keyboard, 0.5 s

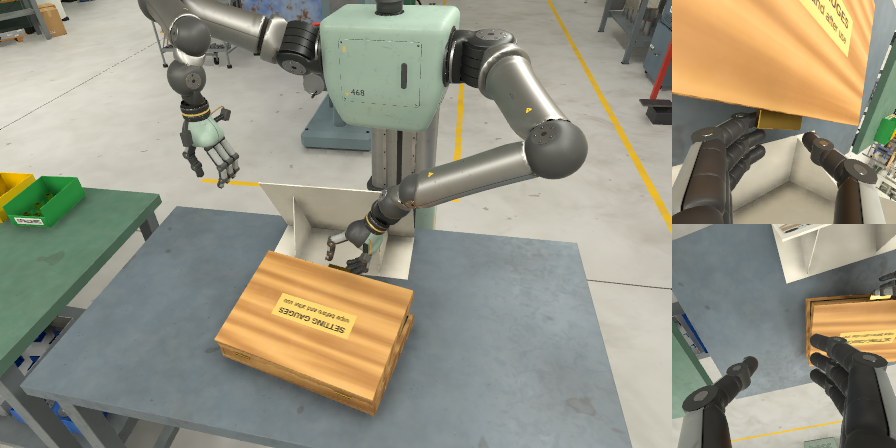R -328 540 928, 0 100 1, 91 0 -42, 60, tips 0 -39 145, 23 38 147, 0 38 147, -23 38 146. L -39 783 867, -58 81 8, -80 -59 12, 42, tips 0 30 145, 23 -27 146, 0 -29 147, -23 -29 147. Base. Camera 919, -4 61 79, 100 7 0

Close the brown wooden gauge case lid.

L> d4 f23 w6 e4 index 0 -2 0
